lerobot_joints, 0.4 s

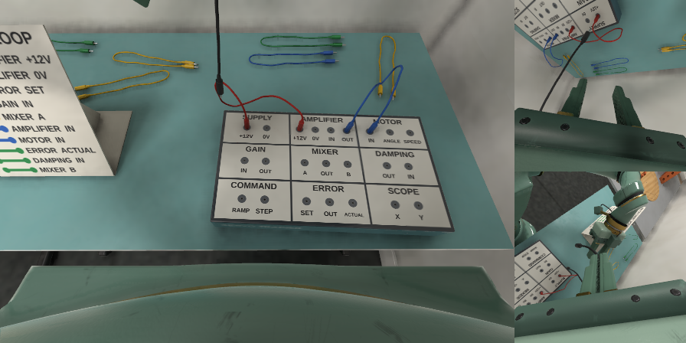R joints 134 20 -62 82 161 -102 138, 406 34 573, -5 70 -71, 40 67 63, 2. L joints 110 58 -64 128 124 -90 60, 464 143 357, 40 -50 -77, 67 73 -13, 40. Torso joints 220. Base. Head 0 66. Camera 179 0 499, 40 0 -91, 0 -100 0
{"right_j1.pos": 133.9, "right_j2.pos": 19.7, "right_j3.pos": -61.7, "right_j4.pos": 82.5, "right_j5.pos": 161.1, "right_j6.pos": -101.5, "right_j7.pos": 137.8, "right_grip.pos": 2, "left_j1.pos": 109.5, "left_j2.pos": 58.5, "left_j3.pos": -63.8, "left_j4.pos": 128.4, "left_j5.pos": 124.1, "left_j6.pos": -89.6, "left_j7.pos": 60.5, "left_grip.pos": 37, "t1.pos": 220.0, "forward.pos": 0.0, "left.pos": 0.0, "turn_left.pos": 0.0, "pan.pos": 0.0, "tilt.pos": 66.1}

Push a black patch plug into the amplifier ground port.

{"right_j1.pos": 134.0, "right_j2.pos": 19.7, "right_j3.pos": -61.6, "right_j4.pos": 82.6, "right_j5.pos": 161.1, "right_j6.pos": -101.4, "right_j7.pos": 137.9, "right_grip.pos": 0, "left_j1.pos": 109.6, "left_j2.pos": 58.6, "left_j3.pos": -63.8, "left_j4.pos": 128.5, "left_j5.pos": 124.2, "left_j6.pos": -89.6, "left_j7.pos": 60.5, "left_grip.pos": 37, "t1.pos": 220.0, "forward.pos": -4.2, "left.pos": -6.7, "turn_left.pos": -0.3, "pan.pos": 0.0, "tilt.pos": 66.1}
